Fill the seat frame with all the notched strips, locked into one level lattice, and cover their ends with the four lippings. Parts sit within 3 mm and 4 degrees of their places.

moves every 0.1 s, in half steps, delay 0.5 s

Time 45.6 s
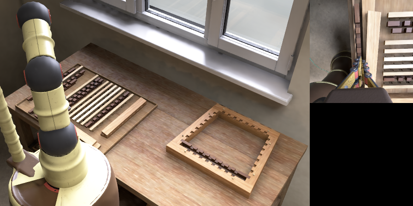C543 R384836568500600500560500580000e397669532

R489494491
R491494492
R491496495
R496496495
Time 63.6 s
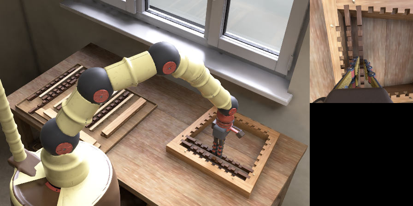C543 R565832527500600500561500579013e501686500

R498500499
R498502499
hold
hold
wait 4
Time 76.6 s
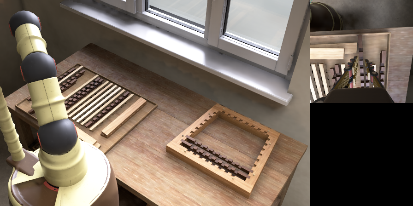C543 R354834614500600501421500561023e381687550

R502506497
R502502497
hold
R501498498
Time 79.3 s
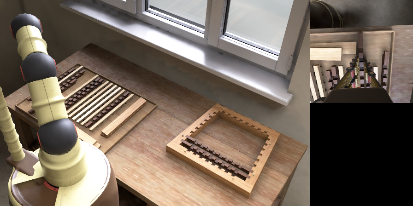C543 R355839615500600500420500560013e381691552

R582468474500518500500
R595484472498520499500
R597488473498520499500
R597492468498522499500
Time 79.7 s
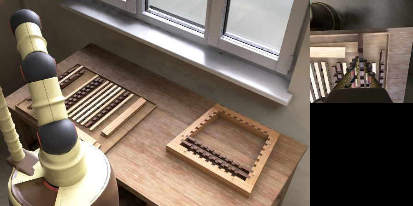C543 R355830614500600501420499561013e383684548

R595494467501522498500
R595492467501520498500
R598494467499520497500
R598494467499522497500
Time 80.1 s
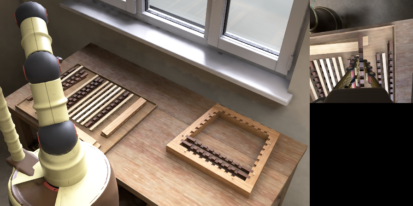C543 R371822610499600501428499569013e392674544

R597496468501522498500
R595496467500520500500
R596494470498520499500
R599492469499522497500
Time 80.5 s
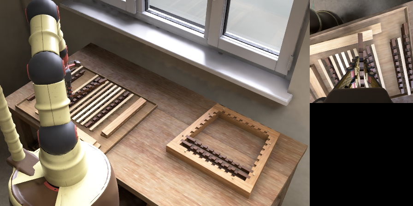C543 R391821603499600501440499580013e403669540

R600492468499522497500
R600496463499522497500
R601498466499522497500
R600496468501520498500
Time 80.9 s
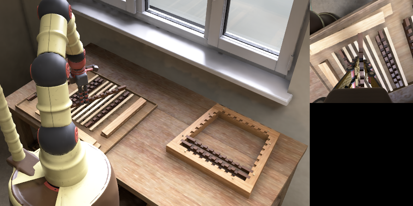C543 R411821597499600501453499588013e414666537

R600494470501520498500
R599492469499522497500
R597490468499522497500
R598492467499520497500
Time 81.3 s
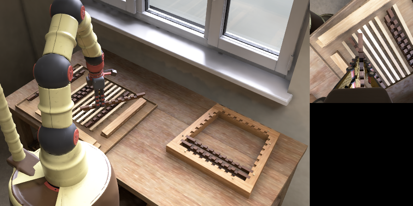C543 R432820590499600501468499595013e426664534

R598494467499520497500
R599492469499522497500
R599488472499522497500
R602490471499520497500
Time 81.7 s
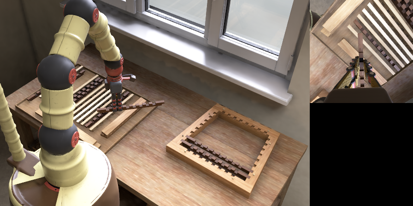C543 R453820584499600501483499599013e437663530

R600494470499520497500
R603496470501522498500
R601494469501522498500
R602496467499522497500
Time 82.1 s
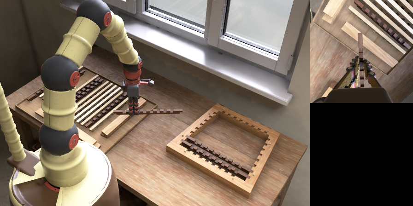C543 R473819577500600501499499600013e448663526

R602496464499522497500
R599498465499520497500
R595496467499520497500
R595496467499522497500
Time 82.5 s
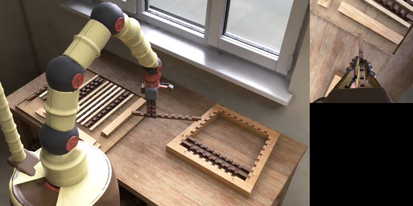C543 R494818572500600501514499599013e459664522

R596496466499522497500
R600496468501520498500
R598494474500520500500
R591494474498520499500
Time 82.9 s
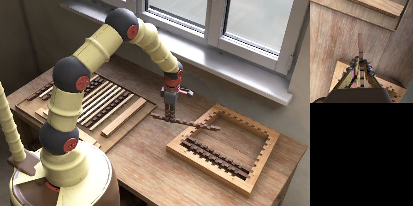C543 R515818565500600501530499596013e470668518

R584494475499518497500
R571498477499516497500
R559504481499514497500
R540520486499510497500
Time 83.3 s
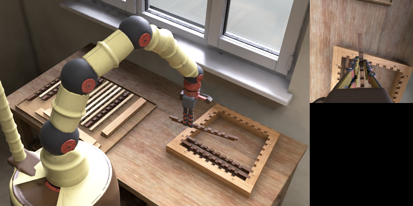C543 R536818558500600501544499590013e480672514

R527532490501506498500
R512534495501504498500
R503530499
R499520502
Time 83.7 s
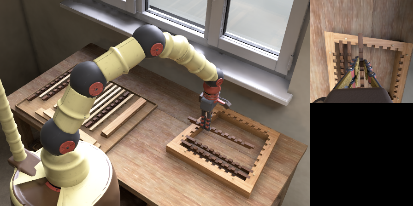C543 R555818553500600500556500583013e490678511

R497510501
R497502501
hold
hold
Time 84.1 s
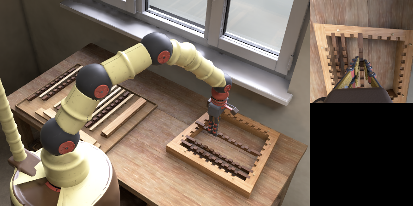C543 R562825551500600500561500580013e495685511

hold
hold
hold
hold
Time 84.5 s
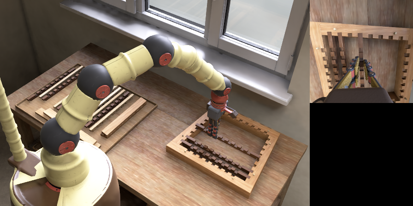C543 R562828551501600500561499580013e496687512

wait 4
R496496500
hold
R496496500
hold
hold
R497500501
R497502501
R497506501
R497508501
R496512500
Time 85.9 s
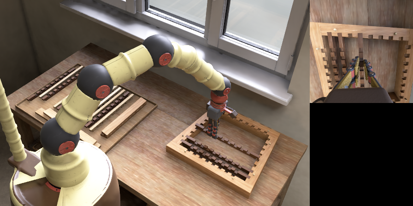C543 R562828551501600500561499580013e496687512

R497512498
R498510499
R498506499
R498504499
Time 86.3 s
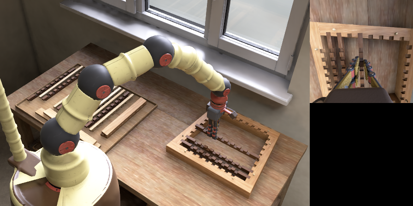C543 R561830552501600500561500580013e497688512

hold
R497500501
hold
hold
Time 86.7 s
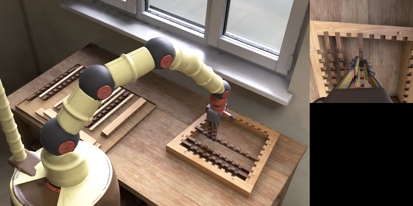C543 R561833552501600500561500580013e497690513

hold
hold
R497498501
R496500500
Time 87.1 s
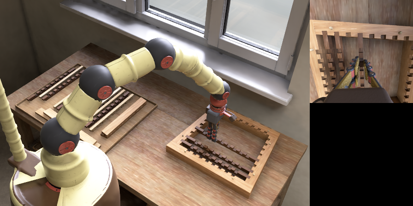C543 R562834552501600500561500580013e498691513

R495502501
R495504501
hold
R497502501
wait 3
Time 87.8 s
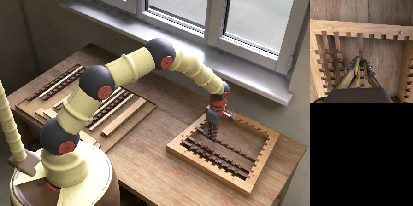C543 R562834552502600500561499579013e498691513

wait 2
R496500500
R496502500
R494502499
R494502499
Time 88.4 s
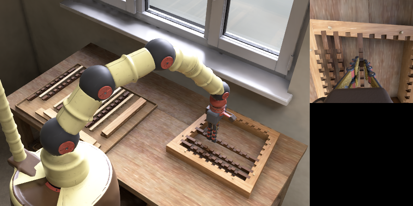C543 R562835552501600500561500579013e498692514

hold
hold
hold
R494502499500500500514
R494502499500500500507
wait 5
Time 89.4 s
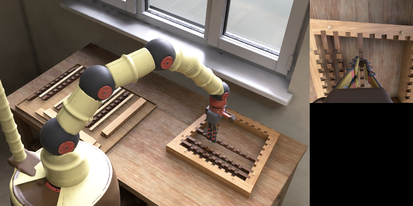C543 R562835552502600500561499580013e498692514

hold
hold
hold
R498486499
